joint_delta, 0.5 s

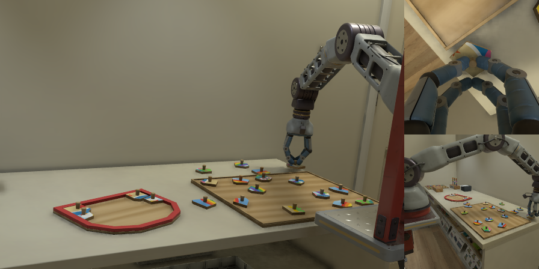R joints 18 63 60 0 57 -76, 970 -229 41, 0 0 -100, 53 85 0, 6, tips 18 -9 147, 18 13 147, -18 6 146, -18 -6 146. Torso joints 429. Camera -451 1001 478, 84 -50 -20, -49 -87 9

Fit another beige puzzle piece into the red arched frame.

R431419634498450444494t500511495i500484493m500487494r500513494
